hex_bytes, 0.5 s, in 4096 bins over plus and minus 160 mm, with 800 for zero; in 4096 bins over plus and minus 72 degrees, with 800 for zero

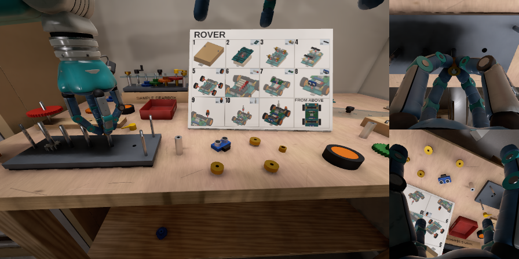R 76 -43 176, 0 100 0, -94 0 33, 126, tips 0 -73 123, 72 0 123, 0 72 123, -72 0 123. L -187 136 257, 0 100 0, 68 0 74, 9, tips 0 11 123, 11 0 123, 0 -11 123, -11 0 123. Base. Head 19 29. Camera 204, 0 48 88, 100 0 0

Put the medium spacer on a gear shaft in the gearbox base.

80080080080080080000080080080080080080080080080080080080080C7F98FB800800800FFF8007FE80C800800800800800800800800800800800800800800
